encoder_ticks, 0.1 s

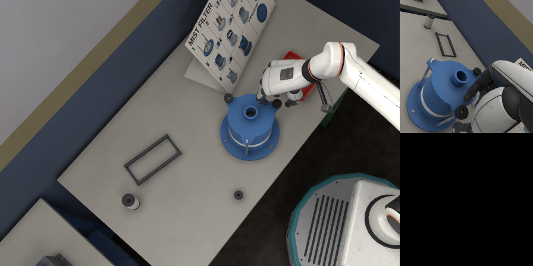R joints 40 -4 112 19 61 -83, 505 -225 1056, -1 0 -100, 99 17 -1, 30, tips 21 31 177, 22 102 178, 9 62 105, -14 57 94, -30 55 85. Torso joints 461. Camera 474 298 2308, 18 -27 -95, -95 -29 -9
2504,2001,3321,2261,2744,1099,30,21,31,177,22,102,178,9,62,105,-14,57,94,-30,55,85,461

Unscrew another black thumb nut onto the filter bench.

2505,2001,3328,2266,2739,1095,29,21,31,177,21,102,178,9,62,106,-14,57,93,-30,55,85,461
